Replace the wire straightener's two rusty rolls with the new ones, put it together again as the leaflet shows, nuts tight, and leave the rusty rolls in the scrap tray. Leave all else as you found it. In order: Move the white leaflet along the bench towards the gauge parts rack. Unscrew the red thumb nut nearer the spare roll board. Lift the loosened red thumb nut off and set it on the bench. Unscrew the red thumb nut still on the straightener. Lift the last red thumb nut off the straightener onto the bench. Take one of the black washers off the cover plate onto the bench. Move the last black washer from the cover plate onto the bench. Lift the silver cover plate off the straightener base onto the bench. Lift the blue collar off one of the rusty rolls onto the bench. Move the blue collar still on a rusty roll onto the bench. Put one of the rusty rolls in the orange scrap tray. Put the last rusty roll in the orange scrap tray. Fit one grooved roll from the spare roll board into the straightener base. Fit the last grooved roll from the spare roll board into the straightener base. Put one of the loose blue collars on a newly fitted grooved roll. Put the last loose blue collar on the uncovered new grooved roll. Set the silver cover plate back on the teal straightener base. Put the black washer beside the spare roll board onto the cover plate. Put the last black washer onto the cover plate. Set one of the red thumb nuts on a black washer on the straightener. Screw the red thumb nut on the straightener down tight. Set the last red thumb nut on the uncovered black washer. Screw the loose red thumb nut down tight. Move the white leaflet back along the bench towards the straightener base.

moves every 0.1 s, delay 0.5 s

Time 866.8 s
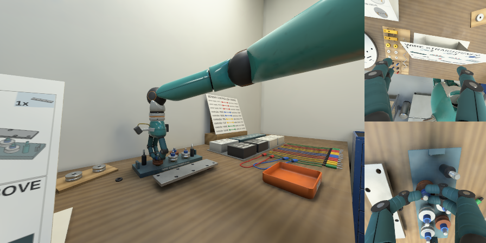C502 R476545367500600500440499580007t500485629i512508630m488511631e543472337 L384460254499600499575501566126t500575645i512426647m488426647e398436190 E459502

R493489480500497500500
R489496468500495500500
R485498458500493500500e495491498
R484502453500492500500
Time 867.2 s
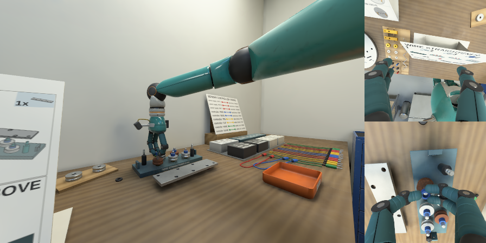C502 R476538367500600501440499580006t500486629i512508630m488510631e544469337 L384460254499600499575501566126t500575645i512426647m488426647e398436190 E459502

R484507453500493500500
R487519463499495500500
R493533478
R497539490
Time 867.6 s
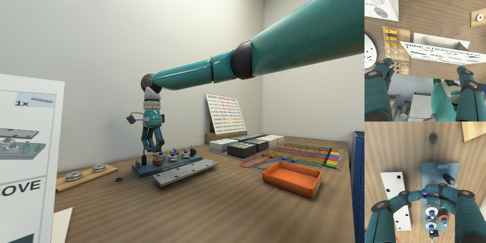C502 R471535354500600501435499576006t500486629i512508631m488510631e544466337 L384460254499600499575501566126t500575645i512426647m488426647e398436190 E459502

R499534497500499500500
R500524500e495509500
R500514500500500500500
R500507500
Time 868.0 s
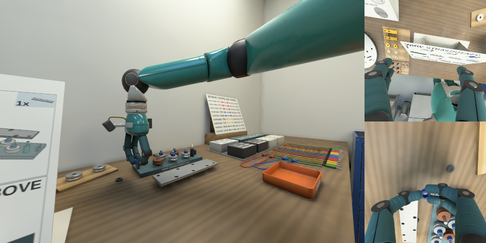C502 R466543338500600500429500571006t500486629i512508630m488510631e539468336 L384460254499600499575501566126t500575645i512426647m488426647e398436190 E459502

hold
hold
Rt500504499m500495498
hold
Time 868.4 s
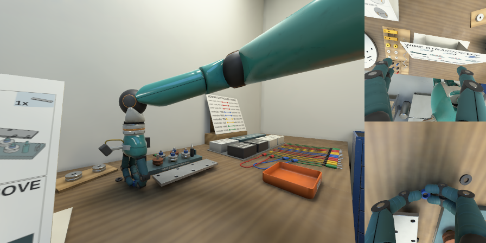C502 R466555337500600500429500570006t500486629i512508630m488510631e537473337 L384460254499600499575501566126t500575645i512426647m488426647e398436190 E459502

Rt500502500i500499500m500497499
R500500501t500500499i500499500m500500499
Rt500498500i500502500m500502500
R500500500t500497500i500503500m500503500
Rt500496500i500505500m500504500
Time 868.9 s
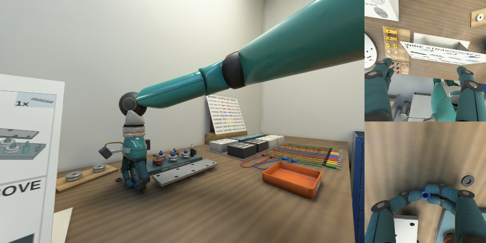C502 R466555337500600500429500570006t500486629i512508630m488510631e537474337 L384460254499600499575501566126t500575645i512426647m488426647e398436190 E459502

Rt500494500i500511500m500507500
Rt500497500
Rt500499500i500506500
hold
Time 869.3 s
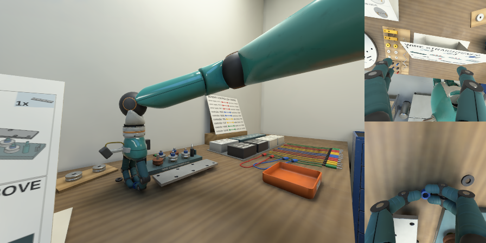C502 R466555337500600500429500570010t500484629i512509631m488512631e537474337 L384460254499600499575501566126t500575645i512426647m488426647e398436190 E459502

hold
hold
R500498500
R500491500
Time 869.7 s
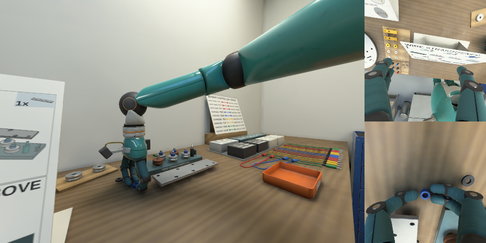C502 R466555337500600500429500570023t500479629i512519631m488519631e537474337 L384460254499600499575501566126t500575645i512426647m488426647e398436190 E459502

R500479500
R501467503
R503458507
R508462517
R515475532
R520489543e515495501
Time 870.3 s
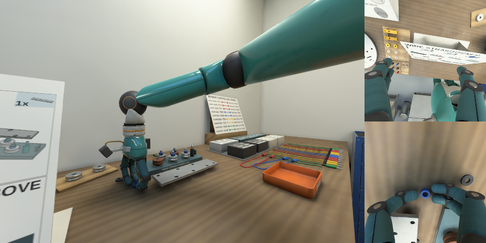C502 R466552337500600500429500570023t500479629i512519631m488519631e538472336 L384460254499600499575501566126t500575645i512426647m488426647e398436190 E459502

R523497548
R523499549
R523500549
R523500549
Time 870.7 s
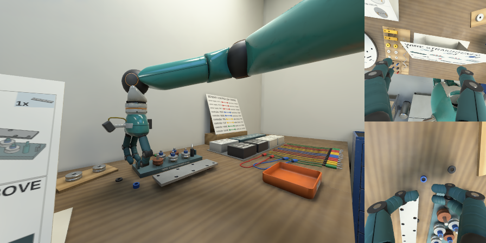C502 R470536345500600500429500570023t500479629i512519631m488519631e543466337 L384460254499600499575501566126t500575645i512426647m488426647e398436190 E459502

R523500549
R521500545
R518500539
R513502529
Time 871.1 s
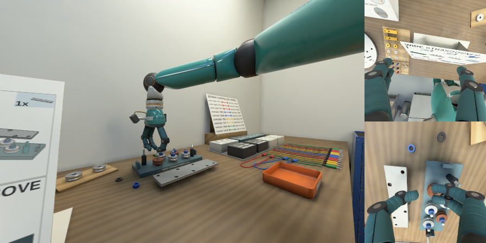C502 R479535366500600500429500570023t500479629i512519631m488519631e548467337 L384460254499600499575501566126t500575645i512426647m488426647e398436190 E459502

R507506516e492503500
R503507507
hold
hold
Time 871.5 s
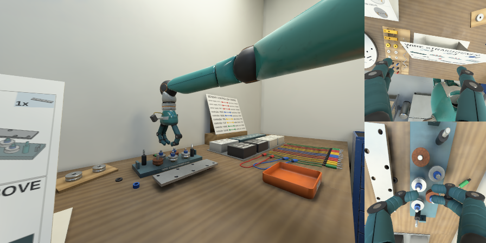C502 R487535384500600500429500570023t500479629i512519631m488519631e546471338 L384460254499600499575501566126t500575645i512426647m488426647e398436189 E459502

hold
hold
hold
R499505501
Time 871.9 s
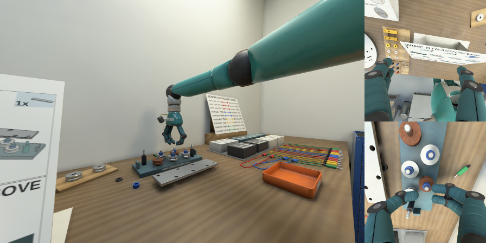C502 R490537390500600500429500570023t500479629i512519631m488519631e544472337 L384460254499600499575501566126t500575645i512426647m488426647e398436190 E459502

R499511502
R499516501
R499516500
R500513500
R500508500
R500504500
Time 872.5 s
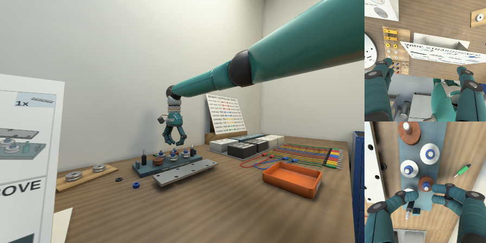C502 R490538390500600501429499570023t500479629i512519631m488519631e543473338 L384460254499600499575501566126t500575645i512426647m488426647e398436190 E459502

hold
hold
hold
Rt500506500i500495500m500495500
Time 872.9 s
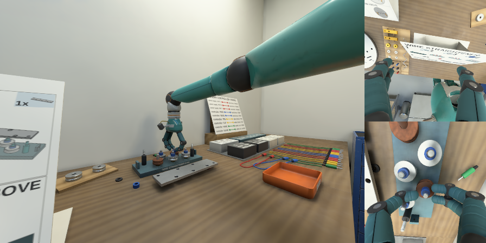C502 R490544391500600501429499570023t500479629i512519631m488519631e543476338 L384460254499600499575501566126t500575645i512426647m488426647e398436190 E459502

hold
Ri500495500m500495500
Rt500503500i500495500m500495500
Rt500498500i500495500m500495500
Ri500495500m500495500
Ri500495500m500500499
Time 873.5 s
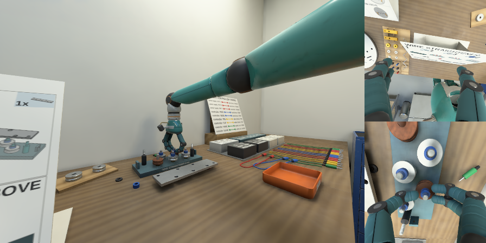C502 R490545391500600501429499570015t500484629i512516631m488516631e543476338 L384460254499600499575501566126t500575645i512426647m488426647e398436190 E459502

Ri500495500m500501500
Rt500502499i500499499m500498499
Rt500505498i500498498m500495499
Rt500504499i500499498m500496499
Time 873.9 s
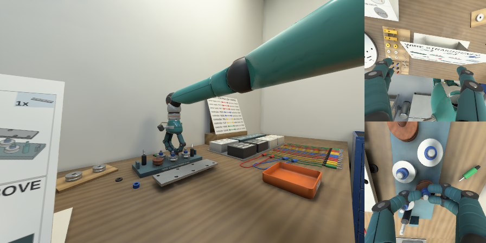C502 R490545391500600501429499570010t500484629i512511631m488511631e543476338 L384460254499600499575501566126t500575645i512426647m488426647e398436190 E459502

Rt500504499
Ri500498499m500496498
Ri500497499
R500496500t500504499m500495498
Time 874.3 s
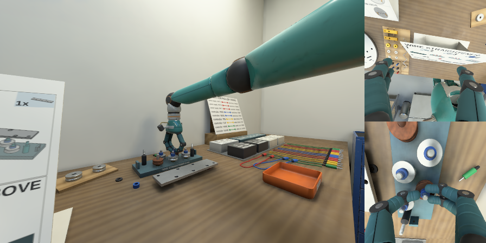C502 R490545391500600501429499570008t500484629i512508631m488510630e543476338 L384460254499600499575501566126t500575645i512426647m488426647e398436190 E459502

R500489500
R500480500i500496498
R501474500
R509475499500510500500t500504498m500494497
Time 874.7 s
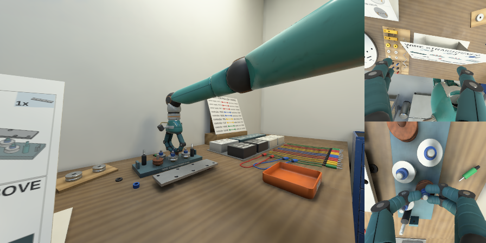C502 R490545391500600501429499570007t500485629i512508630m488510631e543476338 L384460254499600499575501566126t500575645i512426647m488426647e398436190 E459502

R521484498500527500500e522486501
R531493498500542500500e531487500
R537498498500551500500e535490499
R539500497500554500500t500505498e536491498
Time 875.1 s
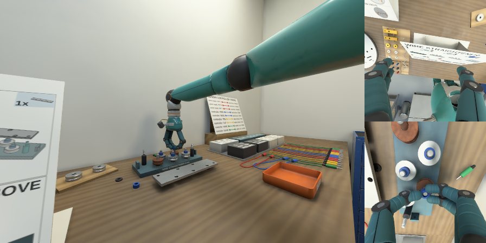C502 R490539391500600501429499570006t500486629i512508631m488510631e543473337 L384460254499600499575501566126t500575645i512426647m488426647e398436190 E459502

R539500497500556500500e535492496
R538500497500556500500e534493494
R538499497500556500500e533493492
R538503497500556500500e530495492
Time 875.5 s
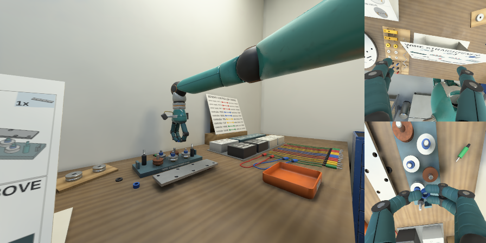C502 R500533390500600501467499594006t500486629i512508631m488509631e556468337 L384460254499600499575501566126t500575645i512426647m488426647e398436190 E459502

R537507498500557500500e527496492
R531520498500544500500
R521536499500521500500
R512542499500506500500
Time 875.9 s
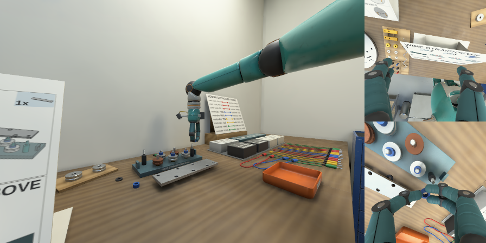C502 R517533389501600500547500588006t500486629i512508631m488510631e570464335 L384460254499600499575501566126t500575645i512426647m488426647e398436190 E459502

R504539500m500493496
R500529500
R500517500
R500508500
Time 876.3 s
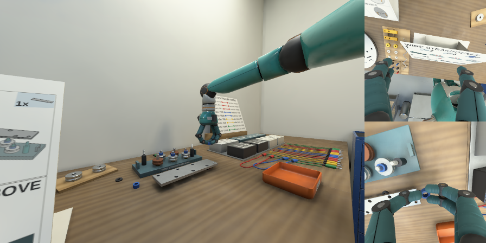C502 R531539388500600500593500537006t500486629i512508631m488510631e579465333 L384460254499600499575501566126t500575645i512426647m488426647e398436190 E459502

R500503500
hold
hold
hold
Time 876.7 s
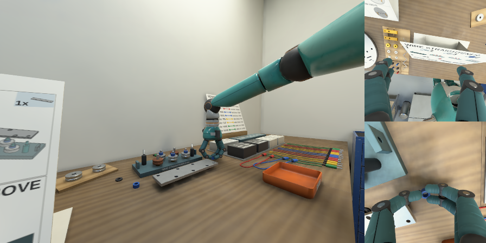C502 R533554388500600499594500535006t500486629i512508631m488509631e578470334 L384460254499600499575501566126t500575645i512426647m488426647e398436190 E459502

Rt500502499i500498499m500497498
Rt500501500i500500501m500500501
Rt500499500i500502500m500502500
Rt500497500i500503500m500503500
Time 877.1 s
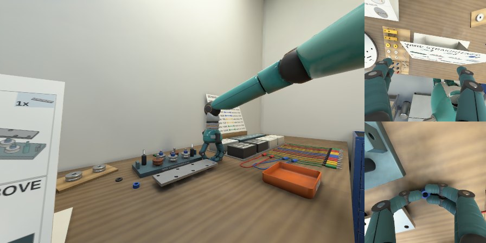C502 R533555388500600500594500535006t500486629i512508631m488509631e578470334 L384460254499600499575501566126t500575645i512426647m488426647e398436190 E459502

Rt500496500i500504500m500504500
R500500500t500492500i500511500m500510500
Rt500484501i500521499m500519499
Rt500483501i500520499m500518499
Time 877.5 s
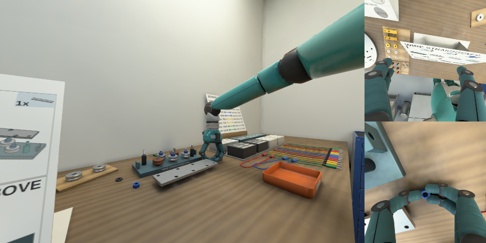C502 R533555388500600500594500535007t500485630i512509631m488510631e578470334 L384460254499600499575501566126t500575645i512426647m488426647e398436190 E459502

Rt500486502i500512500m500511500
Rt500490501m500504500
R499500500t500493501
R499499500
